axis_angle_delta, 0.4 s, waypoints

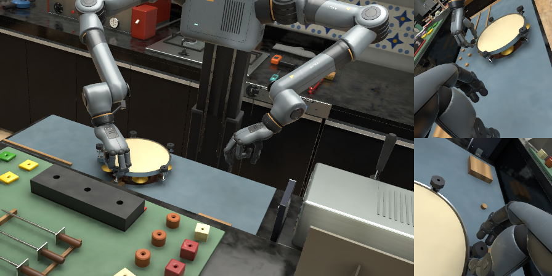R 594 -124 75, -1 -1 -100, 52 85 -1, 33, tips 17 22 123, 26 72 125, 6 72 124, -13 40 65. L 455 224 141, 0 0 -100, -45 89 0, 55, tips 16 -11 123, 27 -83 125, 6 -83 125, -13 -40 66. Base. Camera 1590 374 815, -85 -20 -48, -30 94 14

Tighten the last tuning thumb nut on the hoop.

right position: -0.2 0.1 0.0; rotation: 0.10 0.05 0.99 7.5; gripper: 0.4; thumb: 0.0 1.2 0.0; index: -0.1 -1.0 0.0; middle: 0.0 -1.0 0.0; ring: 0.0 0.0 0.0
left position: 0.1 -0.1 0.0; rotation: 0.36 -0.17 -0.92 0.7; gripper: 5.6; thumb: 0.0 0.0 0.0; index: 0.0 0.0 0.0; middle: 0.0 0.0 0.0; ring: 0.0 0.0 0.0
base: 0.0 0.0 0.0
